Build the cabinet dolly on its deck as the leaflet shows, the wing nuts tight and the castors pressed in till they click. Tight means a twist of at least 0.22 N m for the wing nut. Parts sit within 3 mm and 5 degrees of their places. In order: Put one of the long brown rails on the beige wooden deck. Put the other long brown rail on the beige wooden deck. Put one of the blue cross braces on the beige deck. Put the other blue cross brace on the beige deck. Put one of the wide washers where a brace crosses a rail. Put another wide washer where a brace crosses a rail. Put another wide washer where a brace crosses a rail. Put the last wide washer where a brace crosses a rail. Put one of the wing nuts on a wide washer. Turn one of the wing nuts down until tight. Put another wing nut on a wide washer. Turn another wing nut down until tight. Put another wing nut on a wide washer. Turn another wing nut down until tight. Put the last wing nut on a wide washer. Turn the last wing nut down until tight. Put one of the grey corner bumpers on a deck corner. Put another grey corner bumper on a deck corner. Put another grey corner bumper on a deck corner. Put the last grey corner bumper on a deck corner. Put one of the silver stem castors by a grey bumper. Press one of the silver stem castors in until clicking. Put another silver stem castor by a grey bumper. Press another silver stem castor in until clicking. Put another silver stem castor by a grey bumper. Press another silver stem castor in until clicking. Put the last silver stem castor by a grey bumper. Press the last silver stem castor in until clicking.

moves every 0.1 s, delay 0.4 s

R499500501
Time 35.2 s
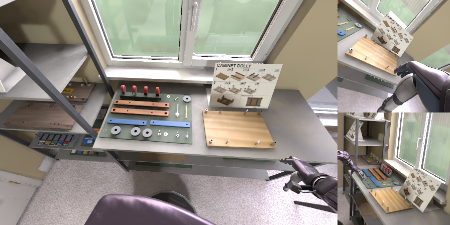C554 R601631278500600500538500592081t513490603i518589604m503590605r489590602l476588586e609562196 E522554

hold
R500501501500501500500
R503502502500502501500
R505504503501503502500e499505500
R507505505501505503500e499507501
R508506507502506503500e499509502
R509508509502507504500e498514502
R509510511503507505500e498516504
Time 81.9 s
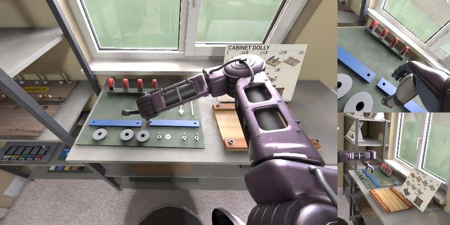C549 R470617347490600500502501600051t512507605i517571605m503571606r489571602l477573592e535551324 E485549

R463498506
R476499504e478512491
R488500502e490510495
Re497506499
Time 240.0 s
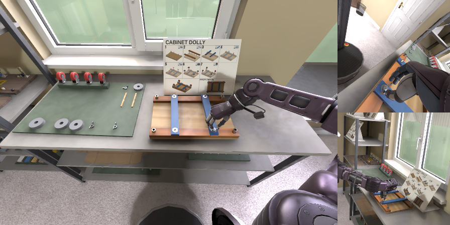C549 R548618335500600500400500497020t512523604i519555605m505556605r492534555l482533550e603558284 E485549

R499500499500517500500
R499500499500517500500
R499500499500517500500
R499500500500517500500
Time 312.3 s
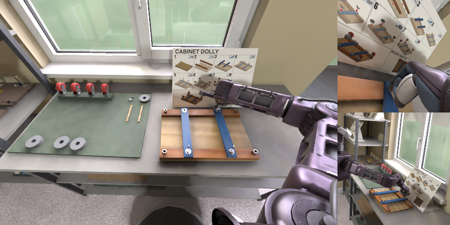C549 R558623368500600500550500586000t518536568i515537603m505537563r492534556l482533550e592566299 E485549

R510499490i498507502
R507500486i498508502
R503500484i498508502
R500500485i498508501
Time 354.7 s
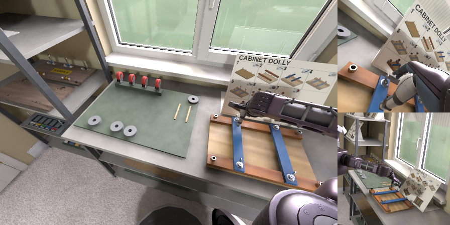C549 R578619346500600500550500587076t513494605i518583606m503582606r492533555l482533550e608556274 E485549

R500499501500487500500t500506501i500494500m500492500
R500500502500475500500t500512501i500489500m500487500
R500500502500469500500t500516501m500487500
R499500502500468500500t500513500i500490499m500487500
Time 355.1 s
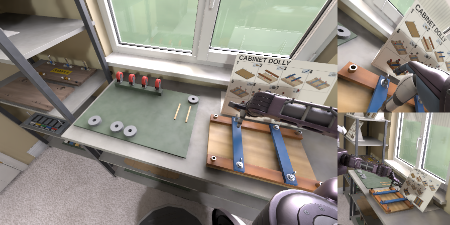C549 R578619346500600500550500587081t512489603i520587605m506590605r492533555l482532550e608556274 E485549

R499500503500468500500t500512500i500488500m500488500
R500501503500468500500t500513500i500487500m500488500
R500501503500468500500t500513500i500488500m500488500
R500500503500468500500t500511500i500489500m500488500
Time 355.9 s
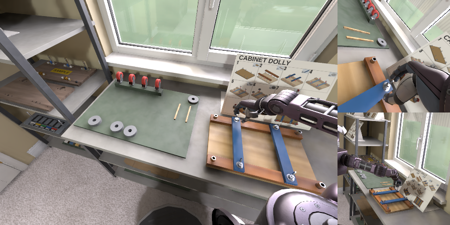C549 R579619349500600499467501594029t512518604i520560605m505560605r492533555l482532550e610554268 E485549

R498500502500469500500t500501500i500499500m500499500r500501500
R498501502500471500500t501511497i499495498m500495498r500501499l501500499
R499504502500478500500t500498501i500502501m500501501r500500501l501500500
R499509501500485500500
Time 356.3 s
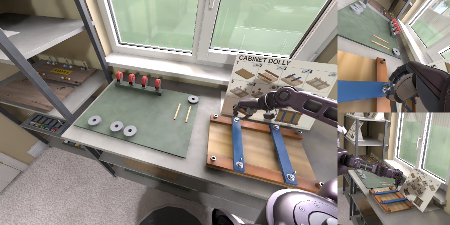C549 R579620350500600500429500570021t512523604i520556605m505557605r492533555l482532550e608555273 E485549

R499512500500493500500l500500501
R499513499
R500509499e499500504
Rt500499500e499499503
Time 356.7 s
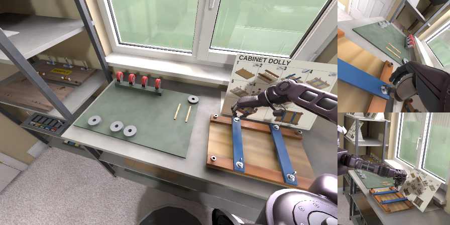C549 R579621351500600500410500544016t513526604i520555605m505555605r492534555l483532550e605558280 E485549

hold
hold
R499499500500513500500t500501500i500498500m500499500
R499499500500527500500t501510497i499494498m500495498r500500499l500500499
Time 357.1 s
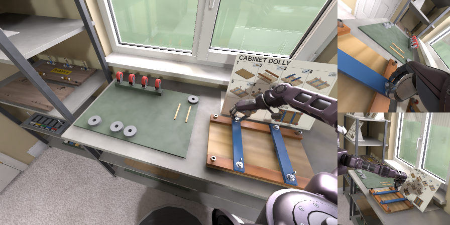C549 R579625351500600500409500542019t513524605i520556606m505556605r492534556l482533550e604558282 E485549

R500499499500533499500t500503500i500496500m500497500l500501500
R499499499500534499500t501513497i499493498m500494498l500500499
R499499500501534500500t503522491i499489496m499488495r500500497l501500498
R499500500501534500500t504525489i498488495m499486493l501500498
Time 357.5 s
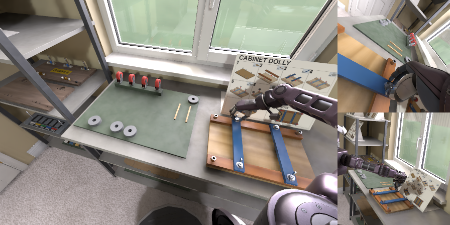C549 R579625351500600499419500558016t513525604i520554605m505554605r492534556l482533550e606558278 E485549

R500500500500534500500t503517493i499494498m499489495l501500498
R500499501500535500500t502513495i499496498m499492496r500500498l501500498
R500499501500535500500t503511496i500496499m499493497r500500498
R500499501501535500500t503509497i500498499m499493497r500500498l500500498
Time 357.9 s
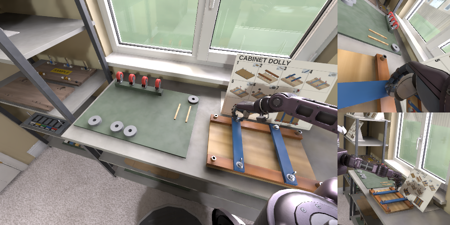C549 R579625351501600500454501589010t512529604i520549604m506554605r492534553l482533548e609556273 E485549

R501499502501535500500r500500498l500500498
R501499501501536500500t505508498i500499500r500500498
R502500501500536499500t505510497r500500498l500500498
R502500500500535499500t507513496m498489496r500501498l500501499
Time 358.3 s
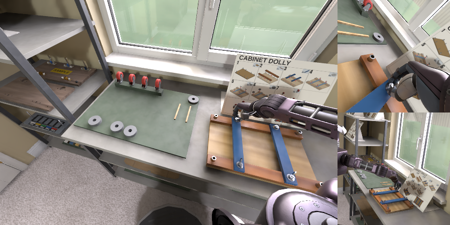C549 R579625351500600499501501600011t511528603i520549604m506555605r492533551l483533546e609556273 E485549

R502500500500535499500t504513496i499498499m498492497l500501499e490504522
R502500499500533500500t505514496i499497499m498491497
R502500499500524499500t505512497r499501499l500501499
R503500498499514499500t507509498i500500501m498492497
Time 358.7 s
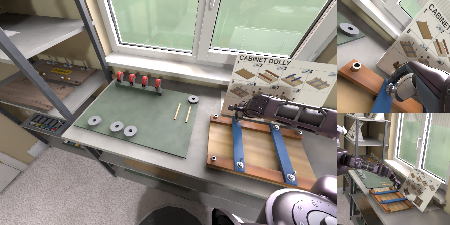C549 R579625351500600500548500588012t509527604i520548604m507556605r492533549l482533544e606558279 E485549

R503500497499509499500t508506499i501502501m498493498r499501500l500501500
R503500497499507500500r500501501l500500501
R502500497499507500500t508507499e498497505
R502500497499507500500t508507499
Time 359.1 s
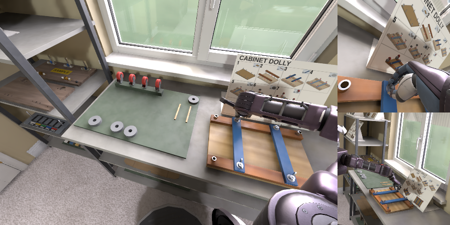C549 R579625352500600501574500567011t505527603i519546604m507556606r491535548l482534543e603559285 E485549

R499499499500506500500t505506499i500501500m499493497r500500501e497493507
R498500500499506500500t503506499m500494498l501500501
R498499501500505500500t501506499i499499500e496490509
R498499501500505500500t501508498i499498499e495490509
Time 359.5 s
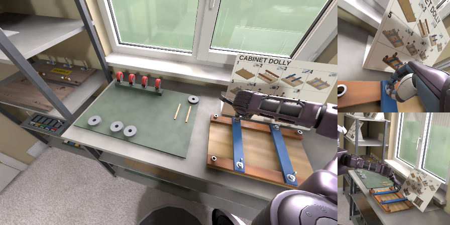C549 R579625351500600500580500561014t508525604i520548604m505556607r492535549l482534544e601558287 E485549

R498499501500505500500t501508498i499497499m500495498r500500499l500500499e496491508
R498499500499506500500t502507498i500498499e496494508
R498499500499510500500t503505499i500499500m500496498
R498500501500521500500l500500501
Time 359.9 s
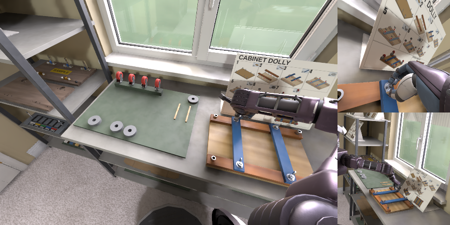C549 R579625351500600500584500554013t508526604i519549605m505555606r492535549l482534545e600555290 E485549

R499499501500524500500t503506499i500497499l500500501e477472526
R500498501500515499500
Rt506503500i500499500m500498500
Rt508502501i499501500m500499500r500500501
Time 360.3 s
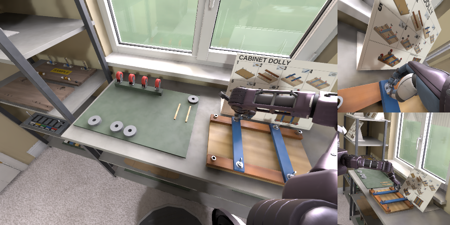C549 R579625351499600500592501539010t507528603i520549605m505552605r492535548l482534544e596551295 E485549

Rt508501501
R499497501499494500500t505501501i499500500
R499492501499482500500t501501500i500499500r500500499
R499488500499473501500t500499500i501501500m500503500r500500499
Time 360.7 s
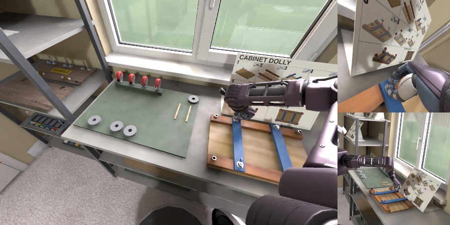C549 R579625351500600500596500527009t503528603i520548605m505550604r492535549l482534545e592546299 E485549

R498487499500470501500t500497499i501503500m500504500e523511471
R498489499500471500500e522516470
R498493500500473500500t500498500e518516474
R498498499500472500500t503499501i500503500r500500502l500500501e515514474
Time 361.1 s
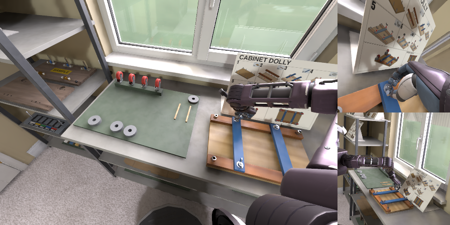C549 R579622351500600499588500547009t504528603i520548605m505550604r492535549l482534545e597546294 E485549

R499499499500470500500t506499501i500503500m500501500r500499504l501498502
R499498499500468500500t507499501l500499503
R499499499500466500500t506499501i499502501m500501501r500500503l500500501
R499500499500466501500m500501501r500500502l500500501
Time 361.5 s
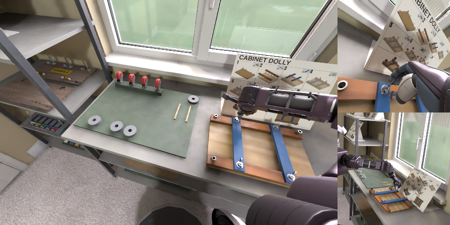C549 R579620351500600499563501578016t504525603i521552605m505554604r492535549l482534545e604552282 E485549

R500500499500467501500l501499502
R500500499500465500500r500500502
R500500499500462500500t501500500l500500501
R499500500500460500500r500500501l500500501
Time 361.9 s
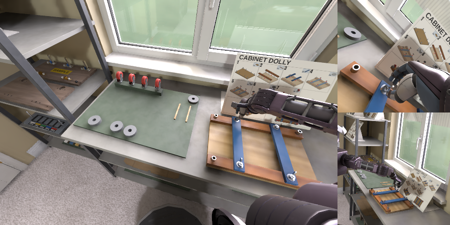C549 R579619351501600499520501598019t511523604i520555605m505555605r492534553l482534547e608555273 E485549

R499499500500460500500
R499499500500459500500
R499499500500457500500
R498499500501454501500
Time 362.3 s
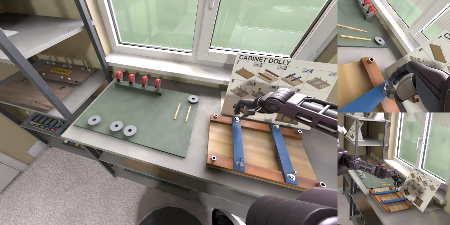C549 R579619351501600499468501595019t512523604i520555606m505555605r492534555l482533549e609557270 E485549

R498499500501453501500
R498499500501453501500
R498500500500452500500
R498500500500452500500
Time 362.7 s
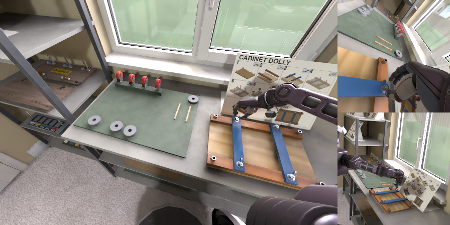C549 R579620351501600499420501560019t513523604i520555606m505555605r492534555l482532550e607554277 E485549

R498502499500462500500
R498504498499474500500
R498506498499482499500
R500507499500487499500
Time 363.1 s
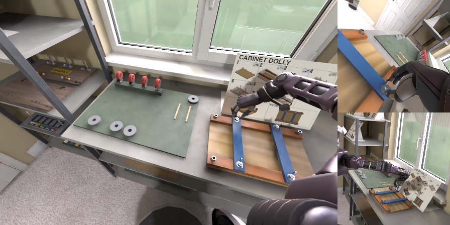C549 R579619351500600501400500497019t513523604i520555606m505555605r492534555l482532550e598554292 E485549

R501513500500493499500
R501516500t498501500i501501500e491502509
R501517499e495504505
R502517499499500499500t497501500i501502500
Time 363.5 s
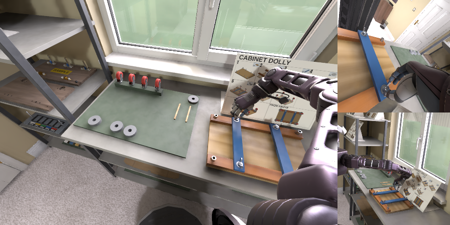C549 R578620351499600501406500467020t514522604i519555605m505555605r492534555l482532550e591552302 E485549

hold
Rt498503500i501500500m500498499
R501514499t499510498i500496500m500495498r500500499l500501499
R501508499t500518494i499491498m500491496r500500497l501500498
